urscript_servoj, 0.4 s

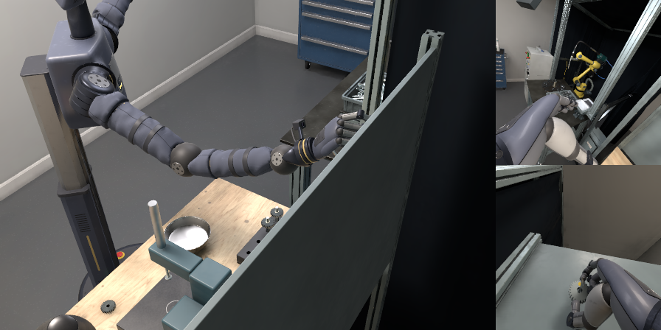R joints 58 34 19 48 -36 15 58, 723 -673 549, 95 -32 -4, -4 -23 97, 23, tips 16 21 107, 17 73 108, 6 45 63, -10 43 56, -22 42 51. L joints 134 45 -64 120 89 -91 129, 390 76 707, 42 -72 -56, -88 -48 -5, 96, tips 15 12 123, 21 -106 124, 4 -106 125, -13 -107 122, -28 -104 102. Torso joints 879. Camera 309 -1504 1183, 12 77 -62, 98 -18 -4
servoj([1.0116, 0.6012, 0.3320, 0.8424, -0.6346, 0.2539, 1.0100]) # right
rq_move(194) # right
set_thumb([0.016, 0.021, 0.107]) # right
set_index([0.017, 0.073, 0.108]) # right
set_middle([0.006, 0.045, 0.063]) # right
set_ring([-0.010, 0.043, 0.056]) # right
set_little([-0.022, 0.042, 0.051]) # right
servoj([2.3436, 0.7938, -1.1215, 2.0979, 1.5502, -1.5855, 2.2576]) # left
rq_move(0) # left
set_thumb([0.015, 0.012, 0.123]) # left
set_index([0.021, -0.106, 0.124]) # left
set_middle([0.004, -0.106, 0.125]) # left
set_ring([-0.013, -0.107, 0.122]) # left
set_little([-0.028, -0.104, 0.102]) # left
set_torso([0.879])

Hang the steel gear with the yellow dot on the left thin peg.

rq_move(172) # right
set_thumb([0.015, 0.014, 0.109]) # right
set_index([0.016, 0.080, 0.110]) # right
set_middle([0.006, 0.044, 0.064]) # right
set_ring([-0.010, 0.043, 0.057]) # right
set_little([-0.022, 0.042, 0.050]) # right
